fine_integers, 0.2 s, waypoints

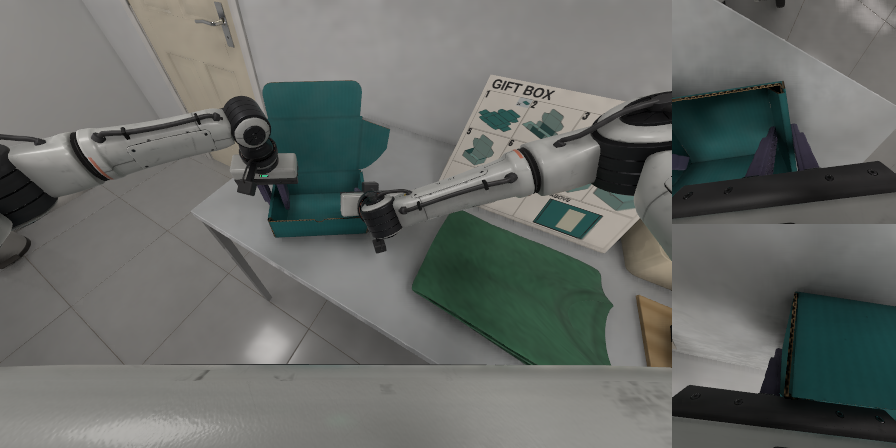R 585 -69 28, 80 4 -60, -5 100 0, 9. L 535 150 37, 18 2 -98, -6 100 1, 26. Base. Head 0 54. Camera 141 0 491, 58 0 -81, 0 -100 0
58540,-6897,2769,-574,22136,319,893,53466,15011,3698,-811,29600,215,2640,0,0,0,9,9479

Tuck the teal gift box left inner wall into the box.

58600,-6851,1835,-498,21692,288,0,54958,15403,3398,-762,26893,219,2340,-1,7,1,-9,9478
